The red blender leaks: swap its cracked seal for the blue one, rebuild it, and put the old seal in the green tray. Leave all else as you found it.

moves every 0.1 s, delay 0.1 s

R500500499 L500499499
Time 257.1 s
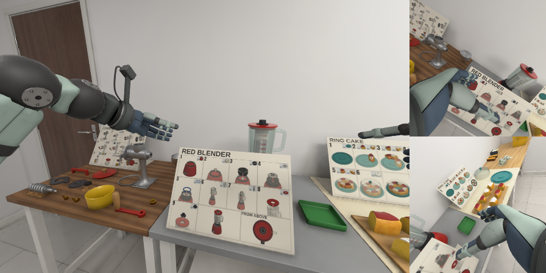C513 R585515314484546587592538497081t513490603i518589604m503589605r489590602e572514220 L477514351591533523534468412081t513510603i518411604m503411605r489410602e409531279 E521512

R500498499 L500498499
R500496498e500496501 L501495498e500496501
R501492498e501492500 L501491498e500492501
R501487498e501488500 L501487498e500488501
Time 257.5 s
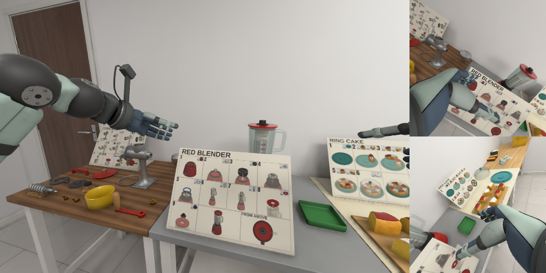C513 R585515314484546587592538497081t513490603i518589604m503589605r489590602e572514220 L477513351591533523534468412081t513510603i518411604m503411605r489410602e410531279 E521513

R501484498e500484501 L500484499e500485500
R500481499e500481501 L500481499e500481500
R500477499e499479502 L500477498e501478500
R500474499e496478503 L501473498e504476500
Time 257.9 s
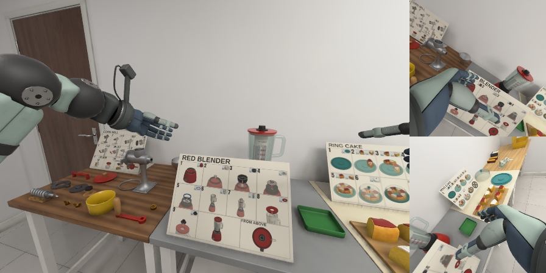C513 R585514314484546587592538497081t513490603i518589604m503589605r489590602e572515220 L477513351591533523534468412081t513510603i518411604m503411605r489410602e410532279 E521513

R500475498e497478502 L501474498e503476500
R501477498e499479501 L501477499e501478500
R501478498e500479501 L500478499e500479500
R501479499e500479501 L500479499e500479501
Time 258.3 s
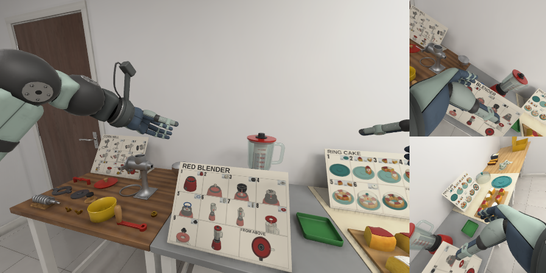C513 R585513314484546587592538497081t513490603i518589604m503589605r489590602e571515220 L477512351591533523534468412081t513510603i518411604m503411605r489410602e411531279 E521512

R500479499e500479501 L500479498e500479501
R500478499e500479501 L500478498e501479501
R500477498e499479501 L500477498e501478500
R501478498e500479501 L501478499e501479500
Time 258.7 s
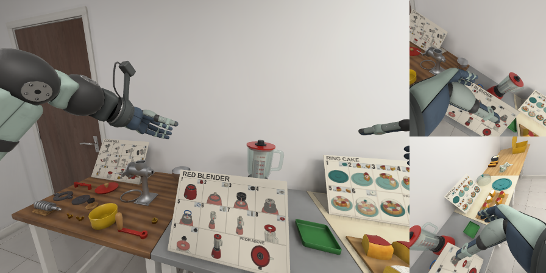C513 R584513314484546587592538497081t513490603i518589604m503589605r489590602e571513220 L477512351591533523534468412081t513510603i518411604m503411605r489410602e411530279 E521512

R501480498e502480500 L501479499e500480501
R501479499e501479501 L501479499e500479501
R501479499e501479501 L500479498e499479501
R500478498e500479501 L500477498e500479500
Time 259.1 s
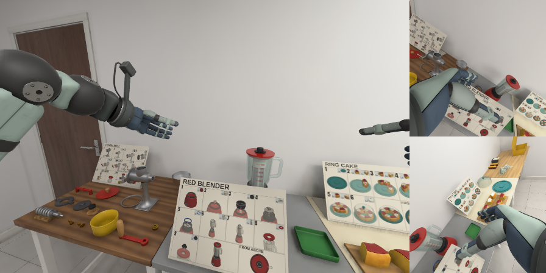C513 R585513315484546587592538497081t513490603i518589604m503589605r489590602e571513220 L477512351591533523534468412081t513510603i518411604m503411605r489410602e410530279 E521512

R500478498e500479501 L500478498e501479501
R500478498e499479501 L501477498e501478500
R501479498e500479501 L501479499e500479501
R501478498e500479501 L501478498e501479501
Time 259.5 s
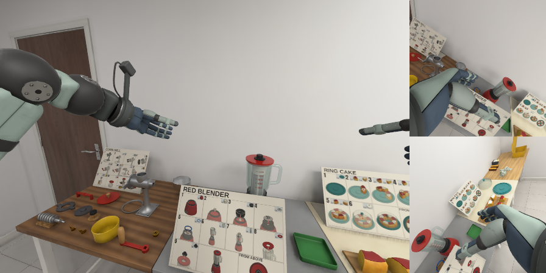C513 R585513314484546587592538497081t513490603i518589604m503589605r489590602e571513220 L477512351591533523534468412081t513510603i518411604m503411605r489410602e411530279 E521512

R500479499e500479501 L500479498e500480501
R500479499e500479501 L500478498e500479500
R500478498e500479501 L500478499e500479500
R501478498e501479501 L501478498e501479501
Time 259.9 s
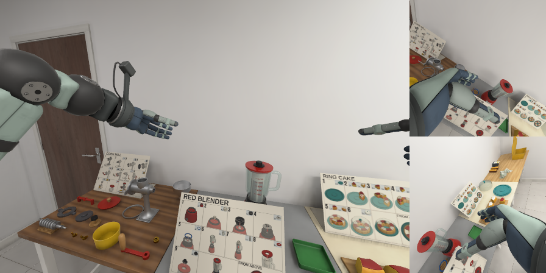C513 R584513314484546587592538497081t513490603i518589604m503589605r489590602e571513220 L477512351591533523534468412081t513510603i518411604m503411605r489410602e411530279 E521512

R501479498e501479501 L501479498e500479501
R501479498e500479501 L501478498e500479500
R500478498e500479501 L500478498e501479500
R500479498e500479501 L500478498e500479501
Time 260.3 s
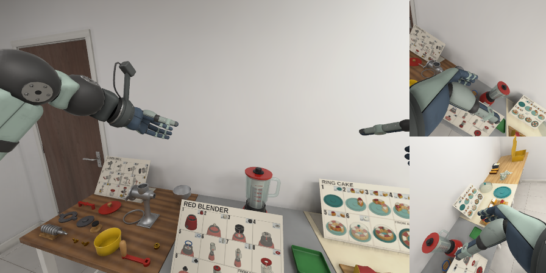C513 R585513314484546587592538497081t513490603i518589604m503589605r489590602e571515220 L477512351591533523534468412081t513510603i518411604m503411605r489410602e411531279 E521512

R500479499e501479500 L500479499e500479501
R501478499e500479501 L501478499e501478501
R501479498e500479501 L501478498e500479501
R501482498e503480500 L501481498e499481501
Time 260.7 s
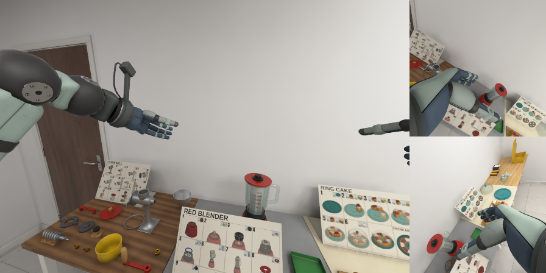C513 R584513314484546587592538497081t513490603i518589604m503589605r489590602e571513220 L477512351591533523534468412081t513510603i518411604m503411605r489410602e411530279 E521512

R501485498e506481498 L500485498e496484502
R500489498e504486499 L500488498e497488502
R500493498e501493500 L501492498e500493501
hold
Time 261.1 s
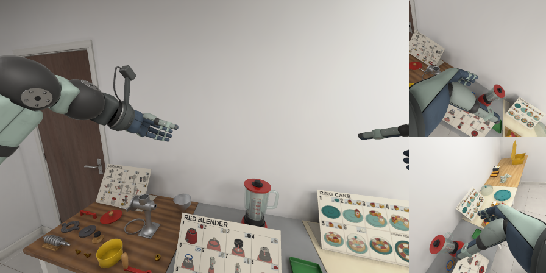C513 R584515314484546587592538497081t513490603i518589604m503589605r489590602e573514220 L477514351591533523534468412081t513510603i518411604m503411605r489410602e409531279 E521512

hold
hold
R500498498 L500499498 E494510
E480535
E461569
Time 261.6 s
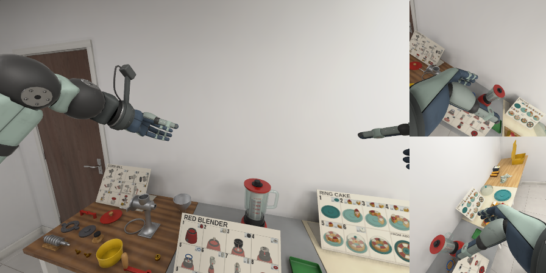C514 R583514315483546587592538498081t513490603i518589604m503589605r489590602e572513220 L476513350591533524535468412081t513510603i518411604m503411605r489410602e409531278 E520514

E444598
E436612
E440605
E455579
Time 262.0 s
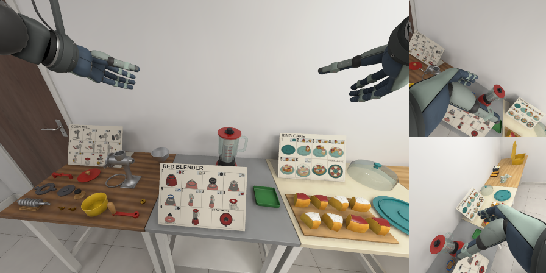C536 R561505336463546581591538519081t513490603i518589604m503589605r489590602e571504241 L448504345583533544554468422081t513510603i518411604m503411605r489410602e399521260 E507536

hold
hold
hold
hold
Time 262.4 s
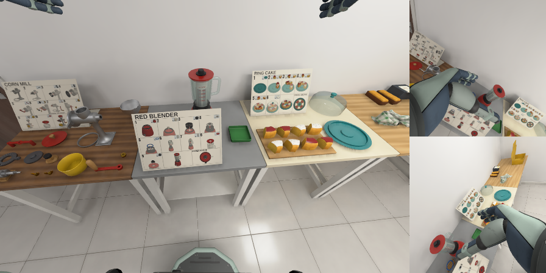C548 R548501346454546576588538530081t513490603i518589604m503589605r489590602e569500253 L434500342577533554563468429081t513510603i518411604m503411605r489410602e396517251 E500548

hold
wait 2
B502500501
B507500506
B516501513
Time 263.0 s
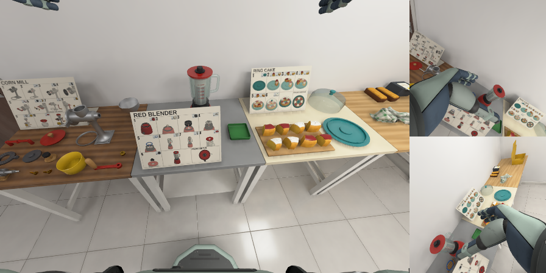C549 R547500346454546576587538530081t513490603i518589604m503589605r489590602e569500254 L434499342577533554564468430081t513510603i518411604m503411605r489410602e396517251 E500549

B525501520
B533502526
B540502532
B546503537
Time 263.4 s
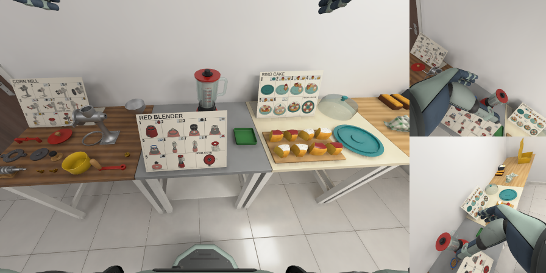C549 R547500346454546576587538530081t513490603i518589604m503589605r489590602e568500258 L434499342577533554564468430081t513510603i518411604m503411605r489410602e395517253 E500549

B551504541
B554504544
B556504545
B556504545
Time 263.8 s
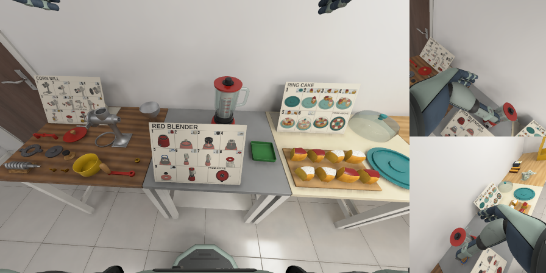C549 R547501346454546576587538530081t513490603i518589604m503589605r489590602e568500258 L434500342577533554564468430081t513510603i518411604m503411605r489410602e395517252 E500549

B554504544
B552504542
B548503539
B542503534
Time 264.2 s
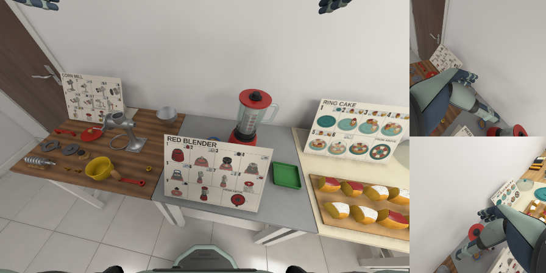C549 R547501346454546575587538530081t513490603i518589604m503589605r489590602e569500255 L434500341577533554564468430081t513510603i518411604m503411605r489410602e395517251 E500549

B535502528
B528502522
B519501516
B510500509
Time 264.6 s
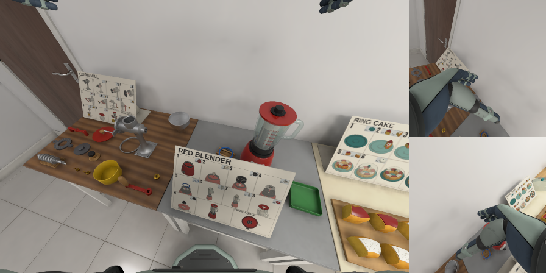C549 R547501345454547575587538530081t513490603i518589604m503589605r489590602e570500251 L434500341577533554563468430081t513510603i518411604m503411605r489410602e396517249 E500549

hold
hold
hold
hold
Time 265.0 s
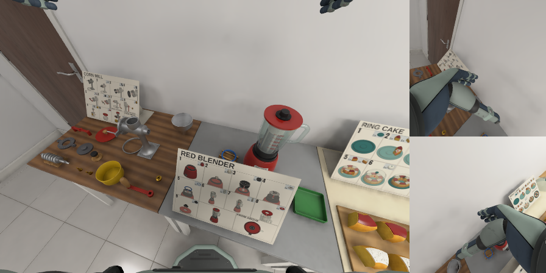C549 R547500345454546576587538530081t513490603i518589604m503589605r489590602e569500253 L434499341577533554563468430081t513510603i518411604m503411605r489410602e396517250 E500549

hold
E498500
R501499499 L501499498 E481500
E452500
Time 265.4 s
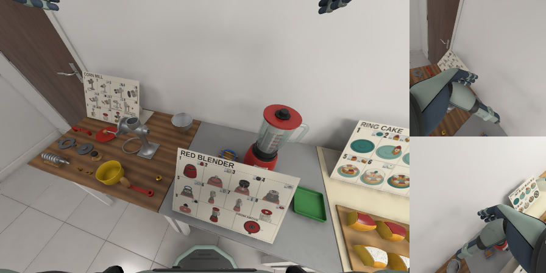C549 R546501346453547575587538531081t513490603i518589604m503589605r489590602e569500253 L433500341577533555564468430081t513510603i518411604m503411605r489410602e396517250 E500549

E421500
E404500
E408500
E434500
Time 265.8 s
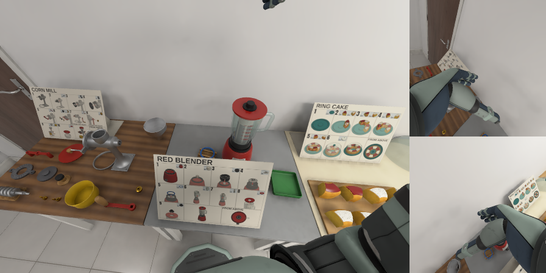C549 R509500355432546557573538556081t513490603i518589604m503589605r489590602e559500274 L403499315556533576582468453081t513510603i518411604m503411605r489410602e395517217 E482549

hold
hold
hold
hold
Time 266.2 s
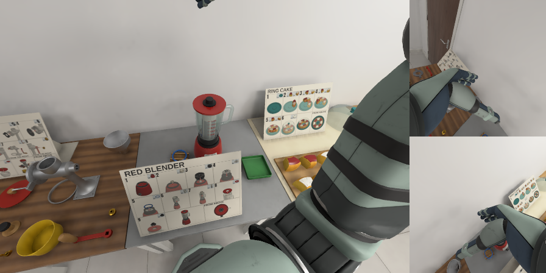C549 R487500355423546545563538568081t513490603i518589604m503589605r489590602e551500284 L390500297542533584589468468081t513510603i518411604m503411605r489410602e400517199 E472549

hold
hold
hold
hold
Ri501500500r500489501
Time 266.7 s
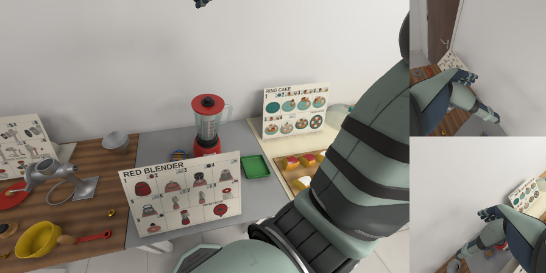C549 R487500355423546544562538568081t513490603i518589604m503589605r489590602e551500284 L390499297542533585589468468081t513510603i518411604m503411605r489410602e400517199 E472549

Rm501500500r500467495
Ri502500500m502500500r501449473
Rr502457459
Rr502479460
